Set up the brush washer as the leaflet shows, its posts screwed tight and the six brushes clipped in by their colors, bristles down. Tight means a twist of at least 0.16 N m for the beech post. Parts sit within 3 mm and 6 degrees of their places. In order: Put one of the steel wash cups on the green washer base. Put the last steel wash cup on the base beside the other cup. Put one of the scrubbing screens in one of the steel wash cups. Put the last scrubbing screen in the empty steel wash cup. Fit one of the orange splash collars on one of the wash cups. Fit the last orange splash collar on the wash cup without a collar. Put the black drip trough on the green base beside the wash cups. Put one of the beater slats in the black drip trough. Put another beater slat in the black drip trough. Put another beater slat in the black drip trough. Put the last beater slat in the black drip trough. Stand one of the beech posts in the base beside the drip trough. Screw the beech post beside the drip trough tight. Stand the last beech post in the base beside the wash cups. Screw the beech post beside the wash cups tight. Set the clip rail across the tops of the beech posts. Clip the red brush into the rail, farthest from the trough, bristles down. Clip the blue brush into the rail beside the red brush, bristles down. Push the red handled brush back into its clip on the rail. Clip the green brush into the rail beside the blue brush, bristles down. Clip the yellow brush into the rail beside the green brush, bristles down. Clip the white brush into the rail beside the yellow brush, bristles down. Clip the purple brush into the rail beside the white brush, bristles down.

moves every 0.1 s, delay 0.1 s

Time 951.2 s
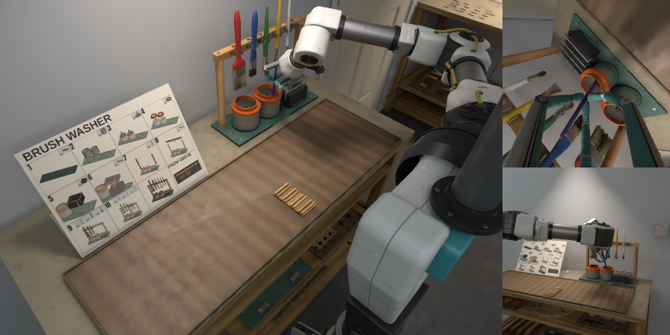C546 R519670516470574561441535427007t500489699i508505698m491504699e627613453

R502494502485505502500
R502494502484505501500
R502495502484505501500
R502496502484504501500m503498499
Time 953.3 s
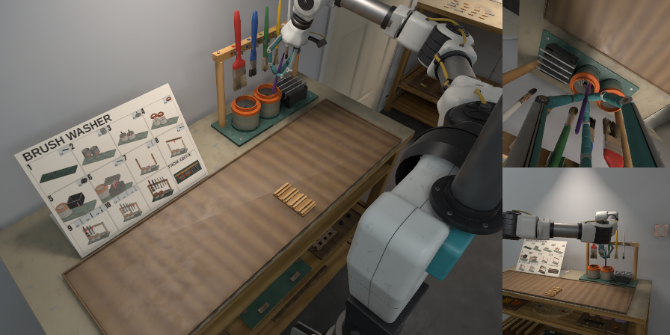C546 R521664519472593525431498428005t500490699i507505699m492504699e617611456

R501463495498509500500
R501461494496513499500
R500463494494516497500
R500465496493517494500
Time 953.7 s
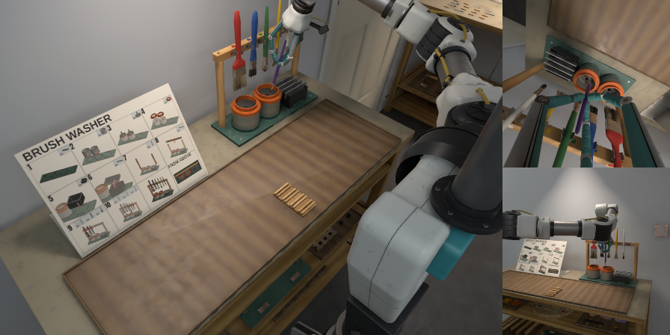C546 R522653518474593525424497435005t500490699i507505699m493504699e615607457

R501468497492517493500
R501471497492517492500
R502473496493517493500
R503476496495515494500
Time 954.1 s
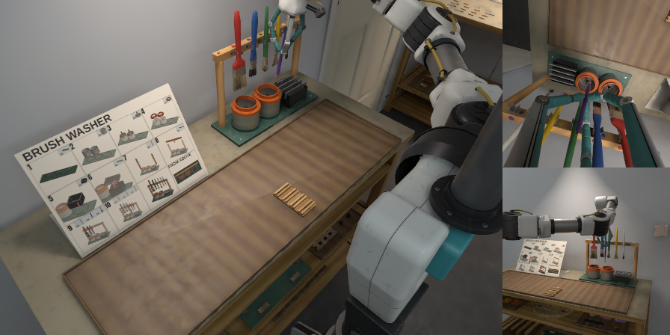C546 R523643517485597520413497450005t500490699i507505699m493504699e606602459

R504478495497513495500
R504482496498511497500
R502487496499509498500
R501492498
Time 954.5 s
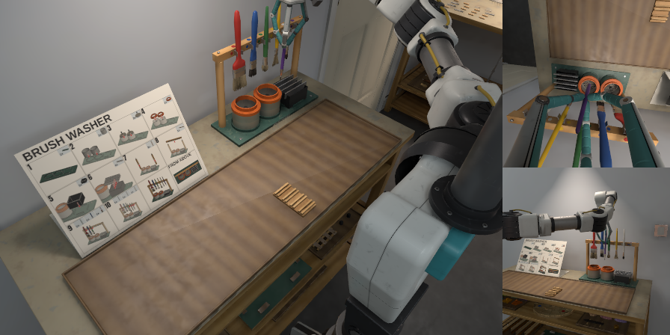C546 R525637516493598518407500463005t500490699i507505699m493504699e600597459

R500495498
Rm506495498
hold
hold
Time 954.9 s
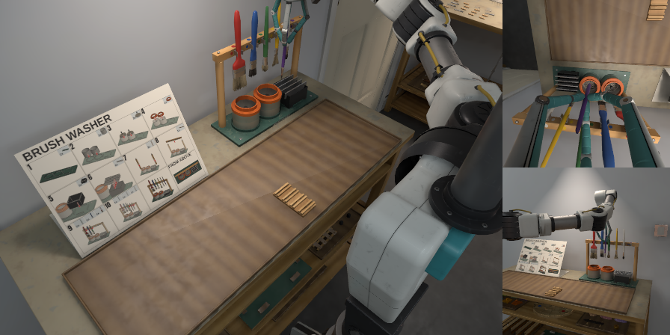C546 R525636516494598518406500467005t500490699i507505699m493504699e599596459

B500499500
R500499498 B500493500
B500481500
B500466501
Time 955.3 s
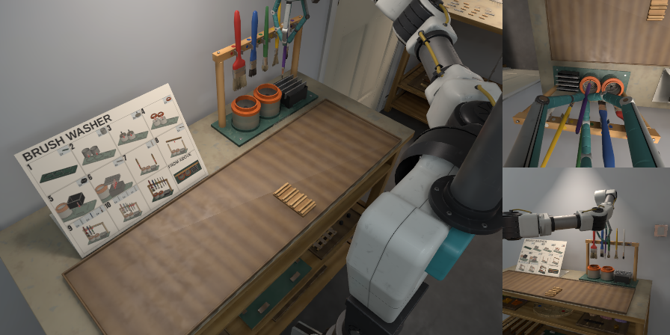C546 R526636517494598518406501467005t500490699i507505699m493504699e599596460

B500454501
B500446501
B500443500
B500444501
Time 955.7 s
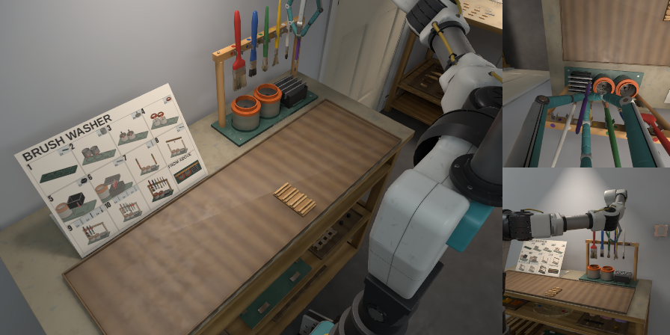C546 R539636531494598518406501467005t500490699i507505699m493504699e611597472

B500450501
B500459501
B500470500
B500484500
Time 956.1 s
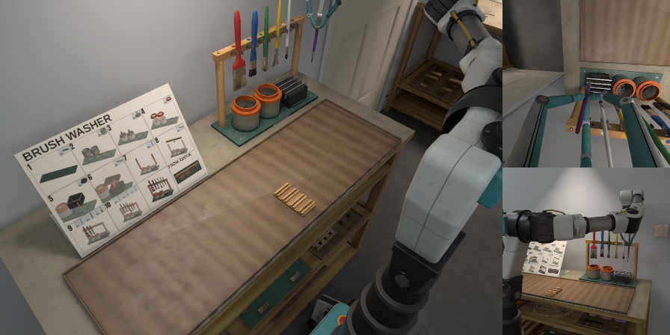C546 R554637546494598517406500466005t500490699i507505699m493504699e625597487

hold
hold
hold
hold
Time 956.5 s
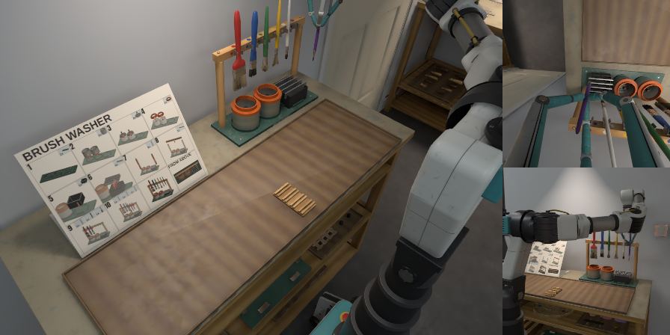C546 R554636546494598518406501466005t500490699i507505699m493504699e627596490

hold
hold
hold
hold
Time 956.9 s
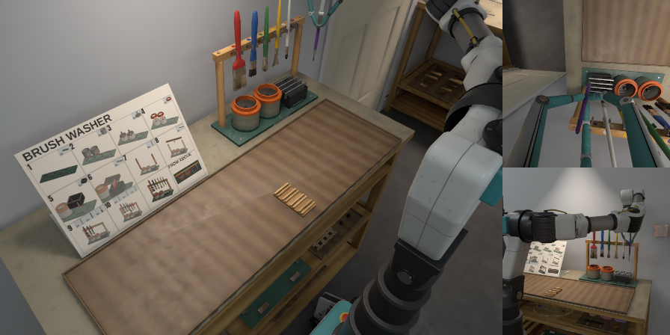C546 R555636546494598518406500466005t500490699i507505699m493504699e628596490

Ri498498499m505495497
hold
hold
hold
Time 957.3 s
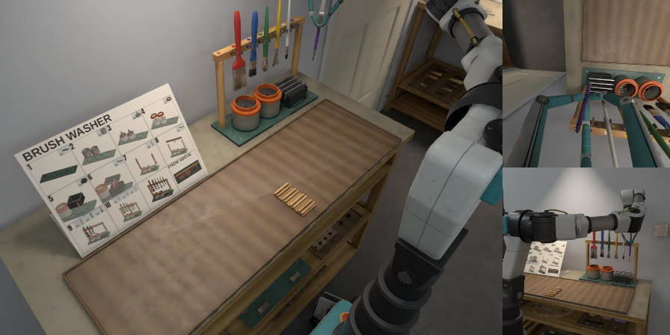C546 R555636546494598517406500466005t500490699i508504699m493504698e628596490

hold
R498499499
R495499500501499500500
R491499502501498499500
R488499504501497499500
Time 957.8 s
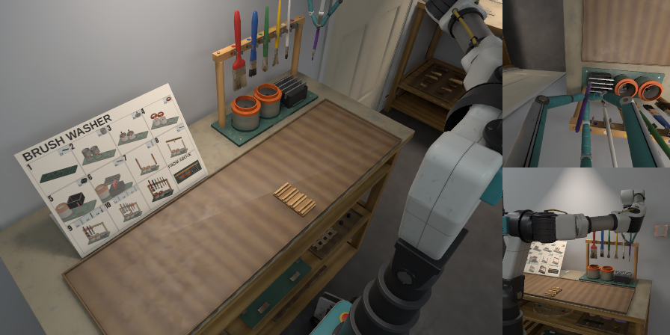C546 R554636547494598518406500466005t500490699i508504699m493504698e628596490

R485499506501497499500
R483500508502497499500
R481500509502497499500
R481500509
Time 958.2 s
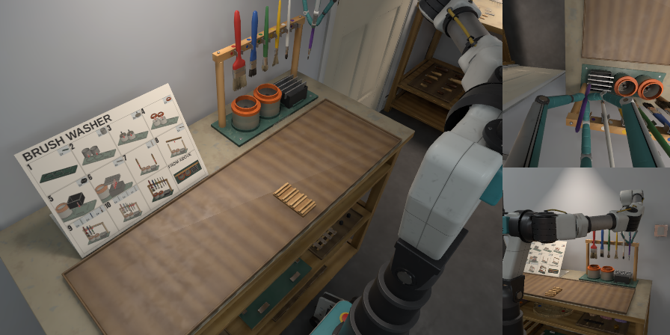C546 R550637549495598518407502463005t500490699i508504699m493504698e622595490

R482500508501498500500
R485500508501498500500
R488500508
R490499508
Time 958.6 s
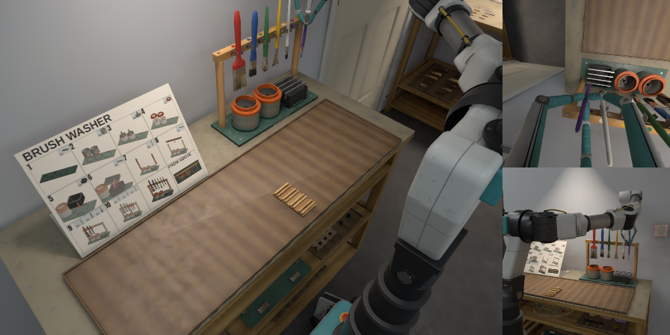C546 R544637552495598519408503461005t500490699i508504699m493504698e615594489

R492499506
R493498505501500500500
R495498503
hold
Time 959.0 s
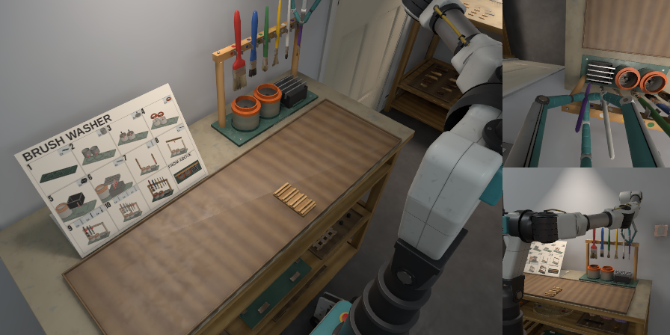C546 R541637555495598519408503460005t500490699i508504699m493504698e611593489

hold
hold
hold
R499498499
R498499501
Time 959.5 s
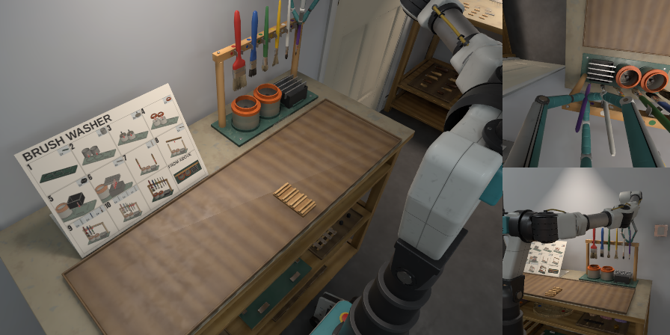C546 R540637556495598520408503460005t500490699i508504699m493504698e610593488

R497499502
R497499502499500499500
R498498502
R498498501
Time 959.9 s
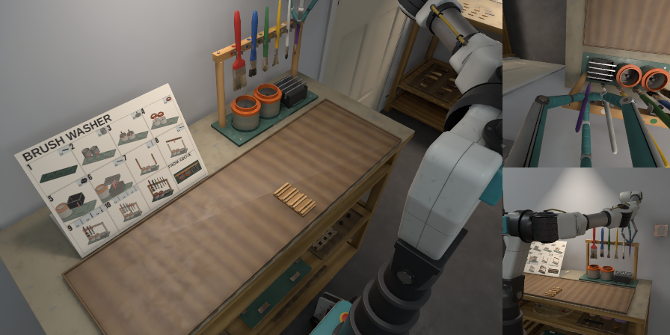C546 R539637557495598519408503460005t500490699i508504699m493504698e608592488

R498498500
R499499500
hold
R500499499
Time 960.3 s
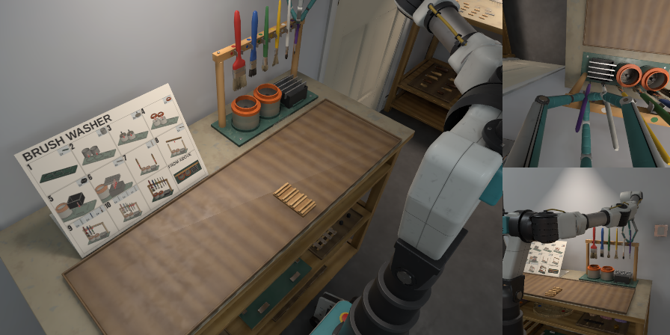C546 R538637558495598519408503460005t500490699i508504699m493504698e606591488

hold
R499498498
R499498498
R499498499
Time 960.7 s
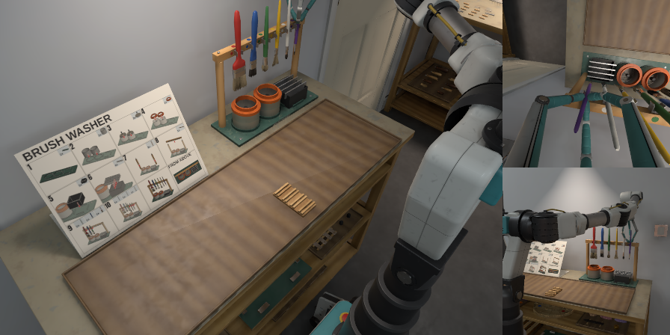C546 R538637558495598519408503460005t500490699i508504699m493504698e605591487

hold
hold
R499498498
hold
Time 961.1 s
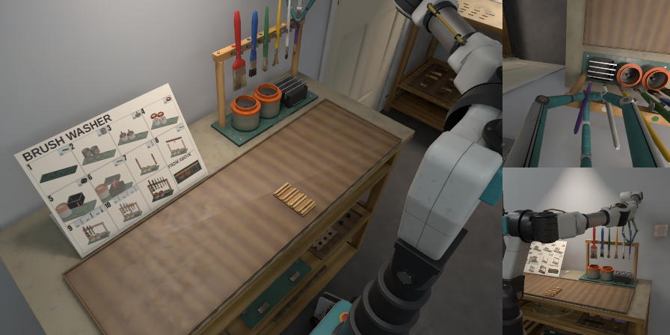C546 R538637558495598519408503460005t500490699i508504699m493504698e605591487

R499498499
R499499499
hold
R499498499
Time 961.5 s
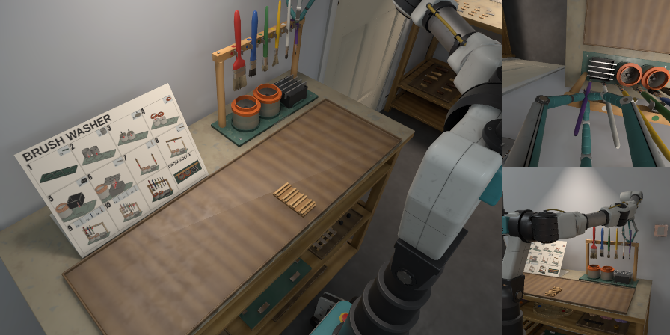C546 R538637558496598519408503460005t500490699i508504699m493504698e604591487

hold
hold
hold
R500499498
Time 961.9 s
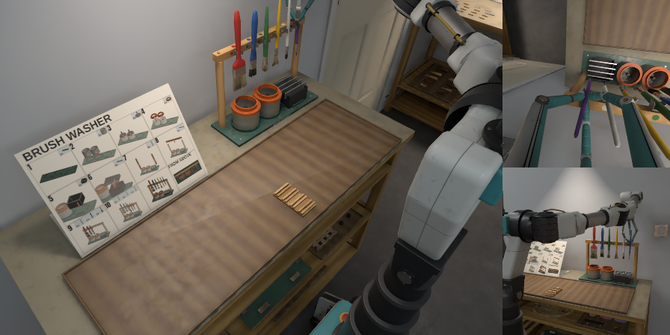C546 R537637559496598519408504460005t500490699i508504699m493504698e603591487

hold
hold
R500498499
hold
hold
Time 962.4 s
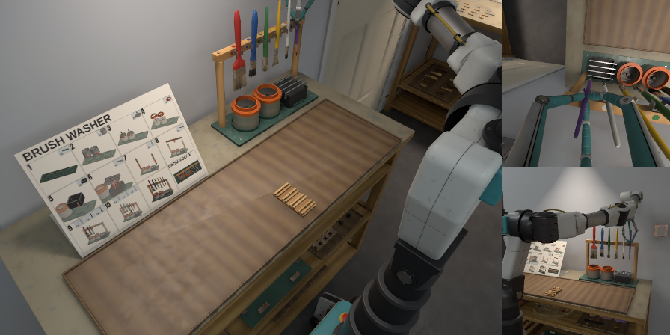C546 R537637559496598519408503460005t500490699i508504699m493504698e603591487

hold
R500498498
hold
hold
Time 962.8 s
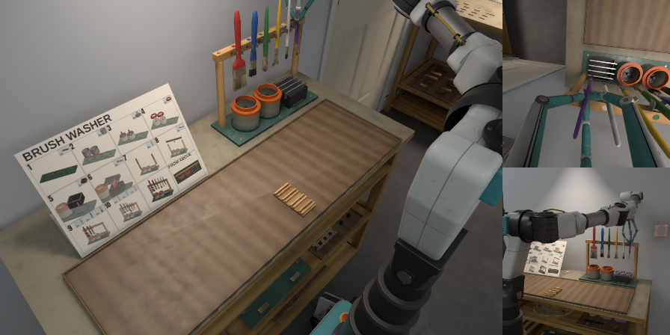C546 R537637559496598519408503460005t500490699i508504699m493504698e603590487

Rt500506498i495497498m506494497
Rt500507498i494497498m506493497
R500499498501500501500
R500499497502500501500
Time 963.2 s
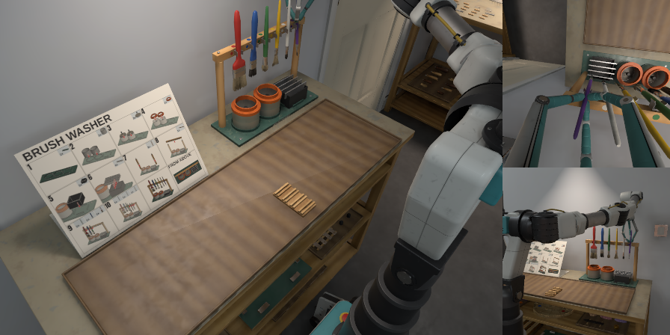C546 R537637559496598519408503460005t500490699i507504698m493504699e603590487

R501499497503500502500
R501499496503499502500
R501499496503499502500
R501499496504500503500
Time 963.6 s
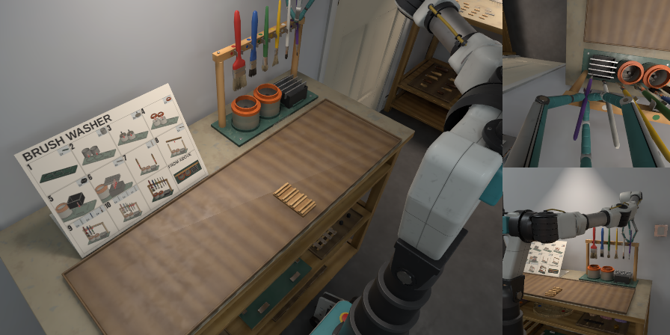C546 R537637559494597522408503460005t500490699i507504698m493504699e606592488

R501499496504500503500
R501499496504500503500
R501498496504500503500
R501498496504500503500
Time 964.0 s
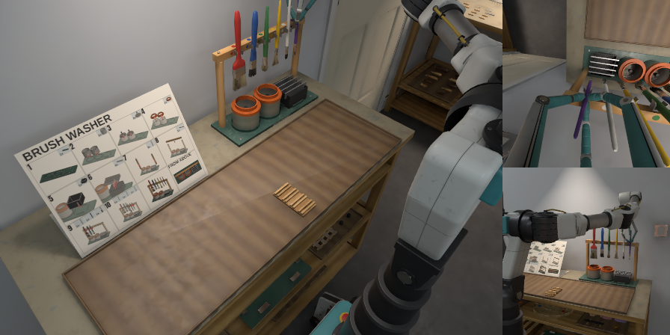C546 R537637558491596526408502460005t500490699i507505698m493504699e611594489

R501498496504500503500
R501498496
R501498496503500502500
hold
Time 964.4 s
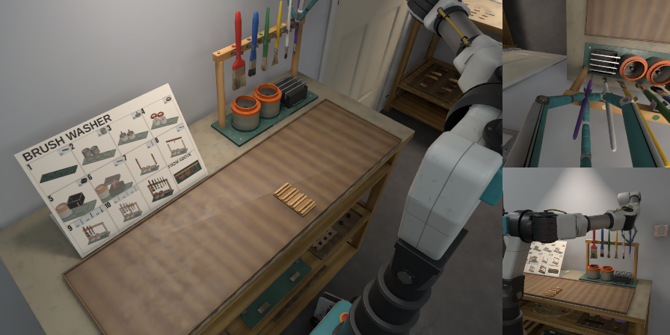C546 R538637558488595529408501460005t500490699i507504698m492504699e615595489

hold
R500499497501500501500i496496498m508494496
hold
R500498498500500500500t499508497i495495498m509493496
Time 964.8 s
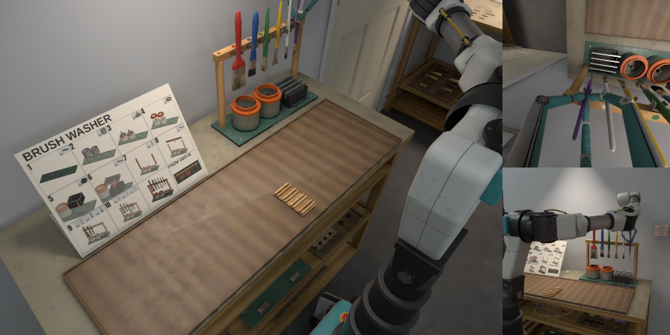C546 R538637558487594531408500460004t500490699i507504698m492503699e617596489

R500499498500500500500t499509497m510492496
Rt499508497i494495497m510492495
Rt499508497
Rt499508497
hold
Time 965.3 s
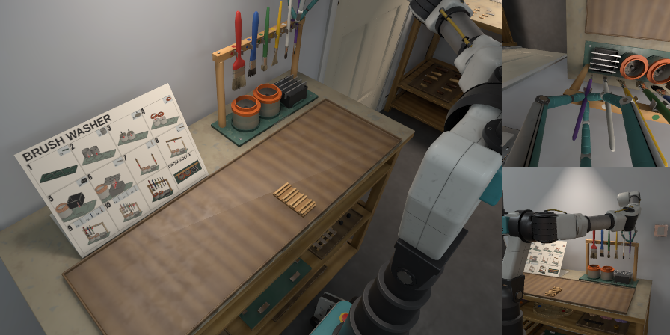C546 R538637558487594531408500460004t500490699i506504698m492503699e617596489

Rt499508497i495496498m508494496
Rt499506498i498497499m506495497
Rt500504499i500498500m504496498
Rt500503499i501499500m503497498
Rt500502500m502498499
Ri501500500m502499499
Rt500502500m501499500
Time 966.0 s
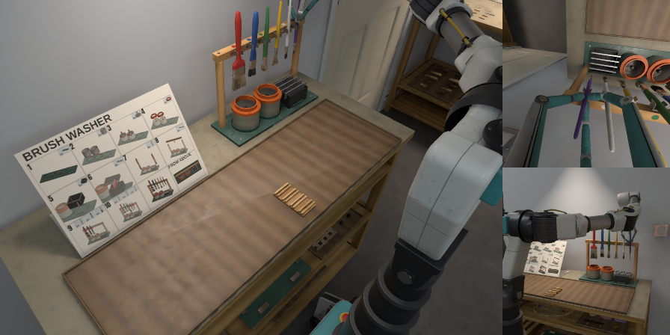C546 R538637558487594531408500460006t500489699i508504698m492503699e617596489

hold
Rt500501500m501499500
hold
Ri500501500
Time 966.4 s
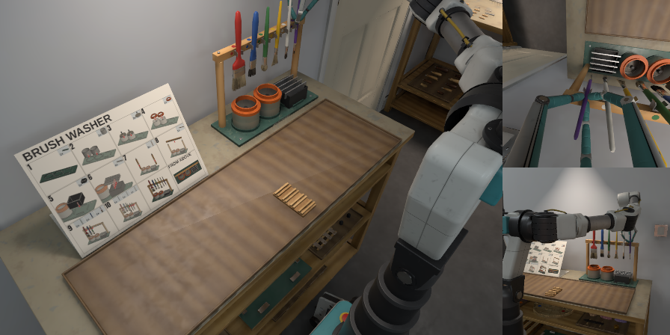C546 R538637558487594531408500460007t500489699i509505698m492504699e617596489

hold
Rt500501500i500499500m500500499
Rt500499500i501500500m499501500
Rt500498500i502500500m498501500
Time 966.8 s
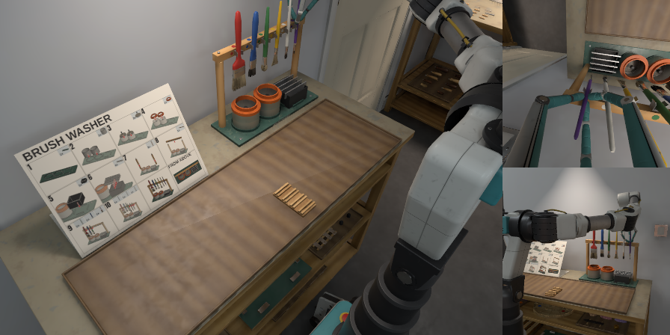C546 R538637558487594531408500460008t500489700i509505698m491504699e617596489

hold
Ri500501500
Rt500497500i502502501m496502501
Ri503502501
Rm497502500
